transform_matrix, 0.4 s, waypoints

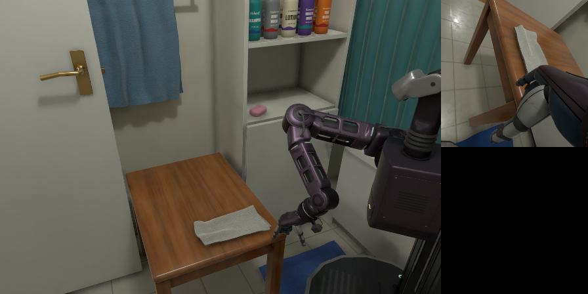R 334 69 535, -6 0 -100, 100 0 -6, 58, tips 13 -10 103, 13 87 105, 5 36 62, -8 34 55, -18 33 50. Camera 239 829 1299, 34 -80 -49, -92 -38 -2
matrix: 0.001 0.998 -0.055 0.334 1.000 -0.001 0.004 0.069 0.004 -0.055 -0.998 0.535; gripper: 0.058; thumb: 0.013 -0.010 0.103; index: 0.013 0.087 0.105; middle: 0.005 0.036 0.062; ring: -0.008 0.034 0.055; little: -0.018 0.033 0.050

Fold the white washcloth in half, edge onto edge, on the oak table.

matrix: 0.164 0.984 -0.073 0.357 0.987 -0.163 0.012 0.027 0.000 -0.073 -0.997 0.533; gripper: 0.059; index: 0.013 0.087 0.104; little: -0.018 0.033 0.049
